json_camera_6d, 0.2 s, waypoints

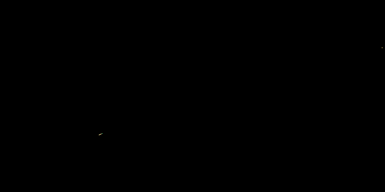R -253 104 1516, -71 -40 58, -9 87 49, 86. L -474 -56 1214, -9 87 49, 100 8 5, 138. Camera 2070, 9 -87 -49
{"right": {"position": [-0.253, 0.104, 1.516], "rotation": [0.699, -0.294, 0.652, -0.094, 0.866, 0.490], "gripper": 0.086}, "left": {"position": [-0.474, -0.056, 1.214], "rotation": [-0.007, -0.493, 0.870, 0.995, 0.079, 0.052], "gripper": 0.138}}

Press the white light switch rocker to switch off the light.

{"right": {"position": [-0.240, 0.112, 1.504], "rotation": [0.700, -0.292, 0.652, -0.094, 0.867, 0.490], "gripper": 0.126}, "left": {"position": [-0.474, -0.056, 1.214], "rotation": [-0.006, -0.493, 0.870, 0.995, 0.080, 0.052], "gripper": 0.138}}
